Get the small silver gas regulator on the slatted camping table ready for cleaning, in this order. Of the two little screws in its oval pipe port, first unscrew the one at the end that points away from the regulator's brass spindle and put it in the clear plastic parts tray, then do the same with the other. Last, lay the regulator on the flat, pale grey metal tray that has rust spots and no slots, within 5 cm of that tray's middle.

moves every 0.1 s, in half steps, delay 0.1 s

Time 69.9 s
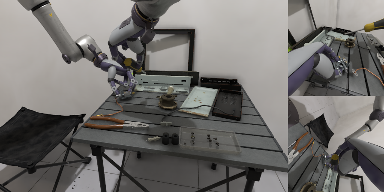C523 R489536388517585549406498535021t514531637i524569638m506568638r489528571 L478574425519579442405500469031t517471636i524427637m505421637r489472570

R501494507488518508500t501505499r500500505 Li501505499m499517494
R503494506488518508500m500497499r500501505 Li501504499m499517494
R503496506488518508500t501504499r500501504 Li501504499m499517494
R500496506488518508500m500498499r500501503 Li501504499m499517494
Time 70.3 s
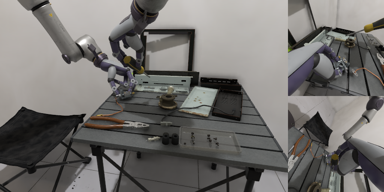C523 R489536389518591538412497548021t515531637i524569638m505568638r489528576 L478574425519579442405500469031t517471636i524427637m506421637r489472570

R501496504487518506500r500500503 Li501505499m499517494
R503496506487518506500 Li501505499m499517493
R503496506487518509500r500500502 Li501505499m499517493
R501496504488518508500 Li501505499m499517494
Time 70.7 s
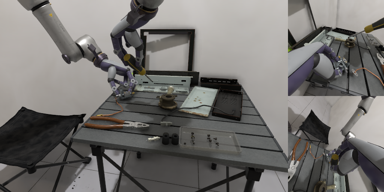C523 R489535390517595527420497560022t515531637i524569638m506568638r489529580 L478574425519579442405500469031t517471636i524427637m506421637r489472570

R501496504488518508500i500498499 Lt497479494i501505499m499517494
R503496506488518508500r500500501 Li501505499m499517494
R503498506490516507500 Li501505499m499517494
R501498504491512505500i500498500 Li501505499m499517494
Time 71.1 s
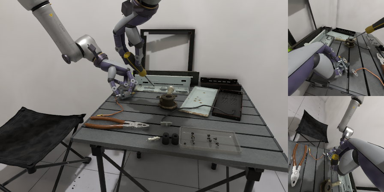C523 R489534390513598516429498571022t515531637i524569638m505568638r489529581 L478574425519579442405500469030t517471636i524427637m506421637r489472570

R501498501493508504500 Lt497480494i501505499m499517494
Li501505499m499517494
Li501504499m499517494
Li501504499m499517494
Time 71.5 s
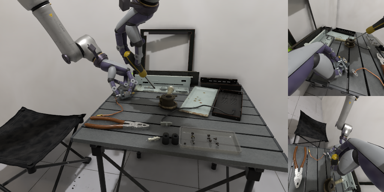C523 R489534391511599510434500575022t515531637i524570638m506568638r489529581 L478574425519579442405500469031t517471636i524427637m505421637r489472570

Li501504499m499517494
Rt500508499i500496499m500496499 Li501504499m499517494
Rt500513497i500494498m500494497r500500498 Li501505499m499517494
Rt501518495i499491497m500491496r500499495 Li501505499m499517494
Li501505499m499517494
Rr500499495 Li501505499m499517494
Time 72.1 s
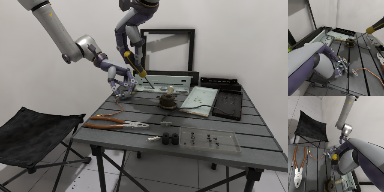C523 R489534390511599510434500575020t515532637i524569638m505568638r489529579 L478574425519579442405500469031t517471636i524427637m505421637r489472570

Rr500499495 Li501505499m499517494
Rt501516495r500500495 Li501505499m499517494
Li501505499m499517494
Li501505499m499517494
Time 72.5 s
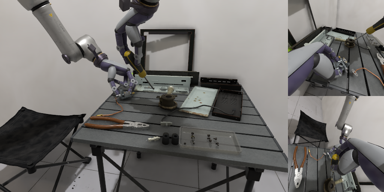C523 R489534390511599510434500575019t515532637i524568638m506568638r489528573 L478574425519579442405500469031t517471636i524427637m506421637r489472570

R503498503500504503500 Li501505499m499517494
R505494506498512510500 Li501505499m499517494
R508490509496520520500 Li501505499m499517494
R512486510496528531500 Li501504499m499517494
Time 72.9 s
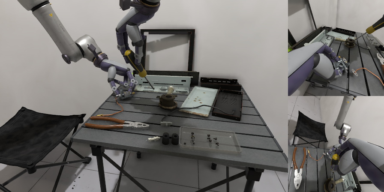C523 R490533391508599509437498577019t515532636i524568638m506568638r489528571 L478574425519579442405500469031t517471636i524427637m505421637r489472570

R515482511494534535500t500516496i500493498m500491496r500500499 Li501504499m499517494
R516482512494536538500 Li501504499m499517494
R515484513494536538500 Li501504499m499517494
R515484511494536538500 Li501505499m499517494
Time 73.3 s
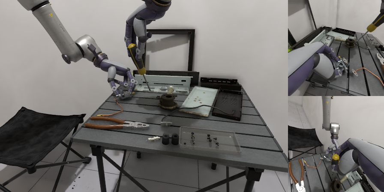C523 R492530393485599505459489590019t514532637i524568638m505568638r489528571 L478574425519579442405500469031t517471636i524427637m505421637r489472570

R514484509494538538500 Li501505499m499517494
R512486510496538534500 Li501505499m499517494
R509490510496538528500 Li501505499m499517494
R504494507498538521500 Li501505499m499517494
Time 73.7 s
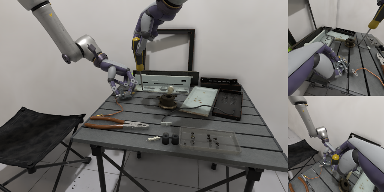C523 R494526396460591509490485598019t514532637i524568638m505568638r489528571 L478574425519579442405500469031t517471636i524427637m505421637r489472570

R497496506501538513500 Li501505499m499517494
R493498504501538507500 Li501505499m499517494
R490500504498540504500 Li501505499m499517494
R488502505498544504500 Li501505499m499517494
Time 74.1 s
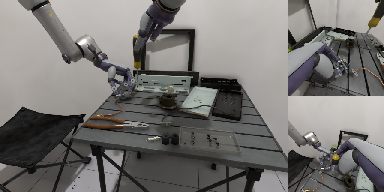C523 R493525398453586522520486597019t514532637i524568638m505568638r489528571 L478574425519579442405500469031t517471636i524427637m505421637r489472570

R484502506500548503500 Li501505499m499517494
R483502508500554503500 Li501505499m499517494
R483504508500558506500 Li501505499m499517494
R481504509498564507500 Li501504499m499517494
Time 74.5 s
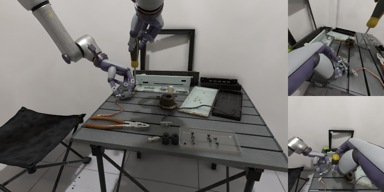C523 R491525400461584539555487582019t514532637i524568638m505568638r489528571 L478574425519579442405500469031t517471636i524427637m505421637r489472570

R480502510498568507500 Li501504499m499517494
R475502512500570506500 Li501504499m499517494
R477504513500572506500 Li501505499m499517494
R478502515498572507500 Li501505499m499517494
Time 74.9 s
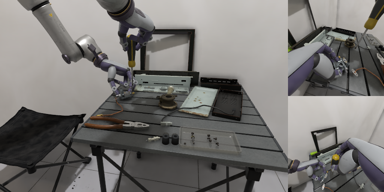C523 R488525402480581555589491545019t514532637i524568638m505568638r489528571 L478574425519579442405500469031t517471636i524427637m506421637r489472570

R477502516498572507500 Li501505499m499517494
R475500517501572507500 Li501505499m499517494
R475502520501574507500 Li501505499m499517494
R478502520500572508500t500516495m500490495 Li501505499m499517494
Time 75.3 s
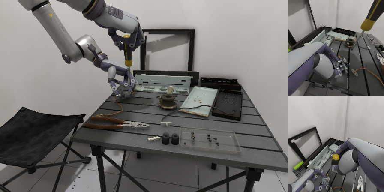C523 R485526405508581559600497491019t514532637i524568638m506568638r489528571 L478574425519579442405500469031t517471636i524427637m505421637r489472570

R478502520500572508500 Li501505499m499517494
R479502519501570510500 Li501505499m499517494
R481506520502564509500 Li501504499m499517494
R486510518500552506500 Li501504499m499517494
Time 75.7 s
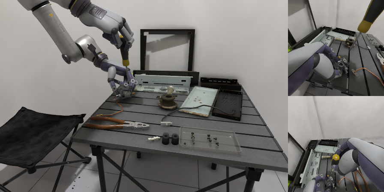C523 R482526408533582547580503440019t513532636i524568638m505568637r489528571 L478574425519579442405500469031t517471636i524427637m505421637r489472570

R491514511498540504500 Li501504499m499517494
R497516506500528503500 Li501505499m499517494
R500512503501516501500 Li501505499m499517494
Li501505499m499517494
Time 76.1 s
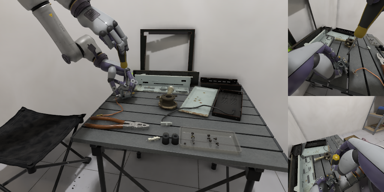C523 R480529410543583534556505417019t513532636i524568638m506568637r489528571 L478574425519579442405500469031t517471636i524427637m505421637r489472570

Li501505499m499517494
Li501505499m499517494
Li501505499m499517494
R499502501500498503500 Li501505499m499517494
R494508503498498507500 Li501505499m499517494
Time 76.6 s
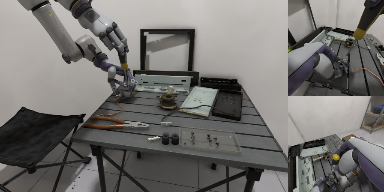C523 R480530410544583534554505416019t513532636i524568638m505568637r489528571 L478574425519579442405500469031t517471636i524427637m506421637r489472570

R494512505497500508500 Li501505499m499517494
R497510503498500504500t502516496i500494499 Li501505499m499517494
R499508499 Li501504499m499517494
R500508500 Li501504499m499517494
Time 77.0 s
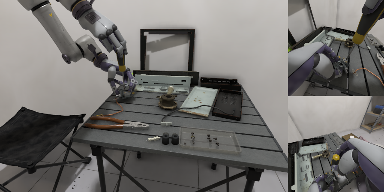C523 R479532411540586533554507416019t513532636i524568638m505568637r489528571 L478574425519579442405500469031t517471636i524427637m505421637r489472570

R500508500 Li501504499m499517494
Li501505499m499517494
R500502500 Lt496480494i501505499m499517494
Li501505499m499517494
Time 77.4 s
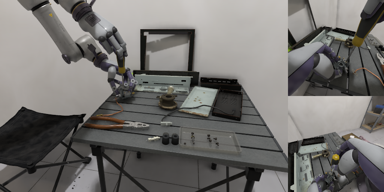C523 R479533410540585533555507416019t513532637i524568638m505568637r489528571 L478574425519579442405500469031t517471636i524427637m506421637r489472570

Li501505499m499517494
Li501505499m499517494
R501502499 Li501505499m499517494
R503502500 Li501505499m499517494
Li501505499m499517494
Li501504499m499517494
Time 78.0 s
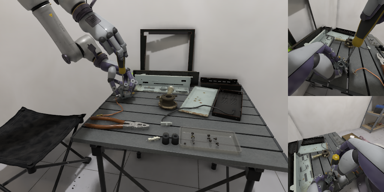C523 R479534410540585533555507416019t513532637i524568638m505568637r489528571 L478574425519579442405500469031t517471636i524427637m505421637r489472570

Li501504499m499517494
Li501504499m499517494
Li501505499m499517494
R500502500 Li501505499m499517494
R500504500 Li501505499m499517494
R500506500 Li501505499m499517494
R500506500 Li501505499m499517494
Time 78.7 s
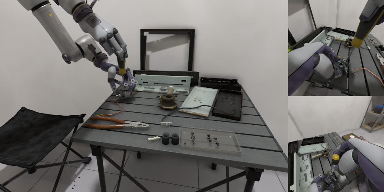C523 R479534410540585533555507416019t513532637i524568638m506568637r489528571 L478574425519579442405500469031t517471636i524427637m505421637r489472570

Li501505499m499517494
Li501505499m499517494
Li501504499m499517494
Li501504499m499517494
R501504499500492500500 Lt496481495i501504499m499517494
R500504497500474497500 Li501504499m499517494
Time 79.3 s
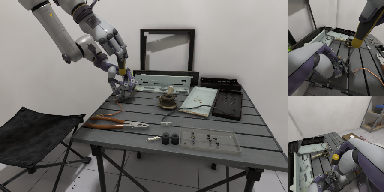C523 R479534410540585533555507416019t514532637i524568638m505567637r489528571 L478574425519579442405500469031t517471636i524427637m506421637r489472570

R503504500497454494500 Li501504499m499517494
R503504497498432491500 Li501504499m499516494
R506504495498416491500 Li501504499m499516494
R506504495498406491500 Li501504499m499516494
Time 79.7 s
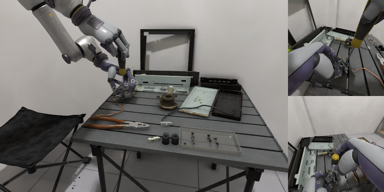C523 R479535411531584544579503438019t514532637i524568638m506567637r489528571 L478574425519579442405500469031t517471636i524427637m506421637r489472570

R504500496498406489500 Li501504499m499516494
R503500494498404489500 Li501504499m499516494
R506500497498406491500 Li501504499m499516494
R506500500498408491500 Li501504499m499516494
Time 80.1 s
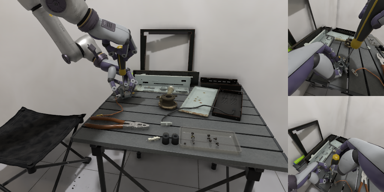C523 R479535410501584554600496506019t514532637i524568638m506567637r489528571 L478574425519579441405500469031t517471636i524427637m506421637r489472570

R503498500499414490500 Li501504499m499516494
R504498499500424492500 Li501504499m499517494
R504498502500444494500 Lt497480494i501504499m499517494
R503498500500472497500 Li501504499m499517494
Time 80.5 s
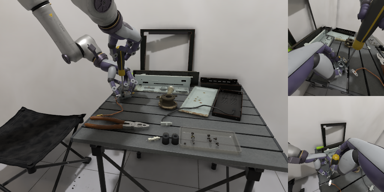C523 R479535410474586544576490564019t514532637i524569638m505567637r489528571 L478574425519579442405500469031t517471636i524427637m506421637r489472570

Li501504499m499517494
Lt497479494i501505499m499517494
Li501505499m499517494
Li501505499m499517494
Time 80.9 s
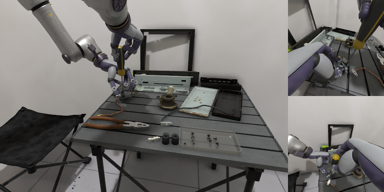C523 R479535410469586541568490573019t514532637i524569638m505567637r489528571 L478574425519579442405500469031t517471636i524427637m505421637r489472570

R501494501 Li501505499m499517494
R500490503 Li501505499m499517494
R499490501 Li501505499m499517494
R500492500 Li501505499m499517494
Li501505499m499517494
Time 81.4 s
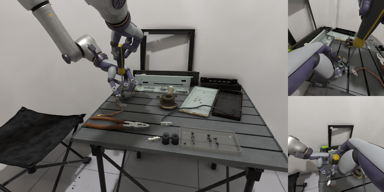C523 R479534410469586541568490573019t514532637i524569638m505567637r489528571 L478574425519579442405500469031t517471636i524427637m506421637r489472570

R500498500 Lt496480494i501504499m499517494
Li501504499m499517494
Li501504499m499517494
R501500501 Li501504499m499517494
R507502505 Li501505499m499517494
R508504503 Lt497479494i501505499m499517494
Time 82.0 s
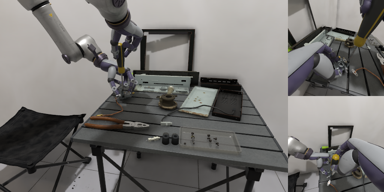C523 R479533410470586541568489573019t514532637i524569638m505567637r489528571 L478574425519579442405500469031t517471636i524427637m506421637r489472570

Li501505499m499517494
R503500500 Li501505499m499517494
R501500501 Li501505499m499517494
Li501505499m499517494
Lt497480494i501504499m499517494
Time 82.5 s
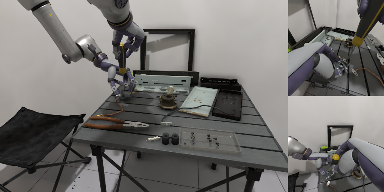C523 R480533411469586541568490573019t514532637i524569638m505567637r489528571 L478574425519579442405500469031t517471636i524427637m505421637r489472570

R501502501 Li501504499m499517494
Rt500516496 Li501504499m499517494
Li501505499m499517494
R501500501 Lt497479494i501505499m499517494
Li501505499m499517494
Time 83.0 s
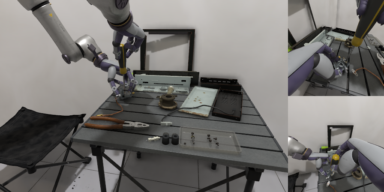C523 R480534411469586541568490573019t514532637i524568638m506567637r489528571 L478574425519579442405500469031t517471636i524427637m506421637r489472570

Li501505499m499517494
R500496500 Li501505499m499517494
R500490500 Lt497480494i501504499m499517494
R500486500 Li501504499m499517494
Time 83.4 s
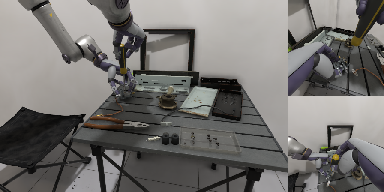C523 R481534411469586541568490573019t513532637i524568638m506567637r489528571 L478574425519579442405500469031t517471636i524427637m506421637r489472570

R503492500 Li501504499m499517494
Li501504499m499517494
R501502501 Lt497479494i501505499m499517494
Li501505499m499517494
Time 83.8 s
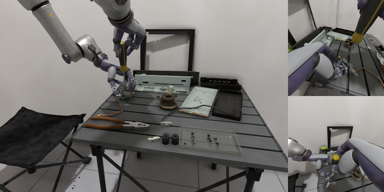C523 R481532411470586541568489573019t513532637i524568638m506567637r489528571 L478574425519579442405500469031t517471636i524427637m506421637r489472570

Li501505499m499517494
Li501505499m499517494
Li501505499m499517494
Li501505499m499517494
R500504500 Lt497480494i501504499m499517494
R497510497 Li501504499m499517494
R497510494 Li501504499m499517494
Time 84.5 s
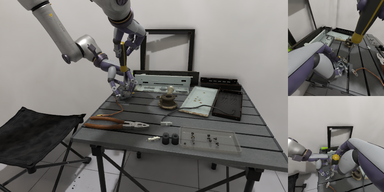C523 R481532411469586541568490573019t513532637i524568638m505567637r489528571 L478574425519579442405500469031t517471636i524427637m505421637r489472570

R500506497 Li501504499m499517494
R500502500 Lt497479494i501505499m499517494
Li501505499m499517494
Li501505499m499517494
